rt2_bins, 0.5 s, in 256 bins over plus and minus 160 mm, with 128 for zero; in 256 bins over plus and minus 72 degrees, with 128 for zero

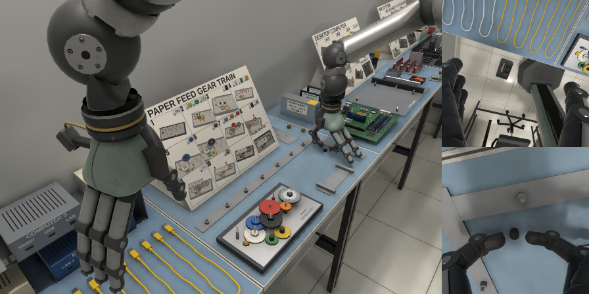R 396 -410 810, -3 1 -100, -94 33 3, 23, tips 0 -21 129, 23 102 129, 0 20 130, -23 102 129. L 474 340 1120, 0 0 -100, 0 -100 0, 126, tips 0 76 145, 23 -74 147, 0 -74 147, -23 -74 147. Base. Camera 233 533 1426, 44 -71 -55, -87 -49 -5

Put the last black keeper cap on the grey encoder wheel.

0 128 128 123 128 128 128 207 128 128 128 128 128 128 128 128 128 128 128 128 128 128 128 128 128 128 0 128 128 128 128 128 128 128 128 128 128 128 128 128 128 128
